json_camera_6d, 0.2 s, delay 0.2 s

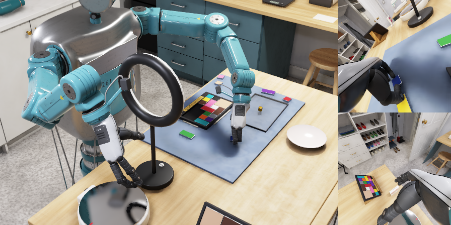R -71 109 1045, 57 43 70, -5 87 -49, 96, tips 15 -12 123, 21 106 124, 4 106 125. L 237 100 1612, 1 82 57, 10 -56 82, 13, tips 17 -26 106, 18 -64 108, 7 -44 74. Base. Camera 1010, -1 -82 -57
{"right": {"position": [-0.071, 0.109, 1.045], "rotation": [0.819, -0.249, -0.516, -0.045, 0.870, -0.491], "gripper": 0.096, "thumb": [0.015, -0.012, 0.123], "index": [0.021, 0.106, 0.124], "middle": [0.004, 0.106, 0.125]}, "left": {"position": [0.237, 0.100, 1.612], "rotation": [-0.995, -0.052, 0.088, 0.102, -0.563, 0.820], "gripper": 0.013, "thumb": [0.017, -0.026, 0.106], "index": [0.018, -0.064, 0.108], "middle": [0.007, -0.044, 0.074]}, "base": [0.000, 0.000, 0.000]}

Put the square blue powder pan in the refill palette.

{"right": {"position": [-0.071, 0.108, 1.045], "rotation": [0.819, -0.249, -0.516, -0.045, 0.870, -0.491], "gripper": 0.096, "thumb": [0.015, -0.012, 0.123], "index": [0.021, 0.106, 0.124], "middle": [0.004, 0.106, 0.125]}, "left": {"position": [0.218, 0.060, 1.615], "rotation": [-0.980, -0.121, 0.160, 0.200, -0.561, 0.804], "gripper": 0.000, "thumb": [0.017, -0.032, 0.104], "index": [0.019, -0.058, 0.105], "middle": [0.007, -0.044, 0.069]}, "base": [0.000, 0.000, 0.000]}
